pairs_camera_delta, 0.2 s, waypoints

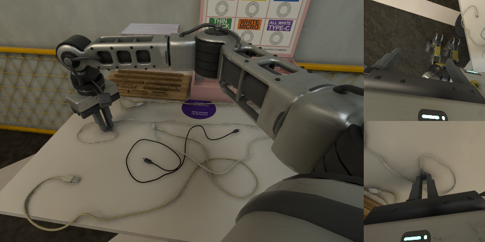R -221 12 507, 0 74 67, -57 55 -61, 12. L -377 63 -140, 0 74 67, 77 -43 48, 110. Base. Head -40 42. Camera 364, 0 -74 -67

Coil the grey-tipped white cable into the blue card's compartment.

R: position x=+0 y=-3 z=+8 rotation rx=-0.1 ry=-14.6 rz=-13.1 grip=-12 | L: position x=+0 y=+0 z=+0 | base forward=+0 left=+0 turn_left=+0.0
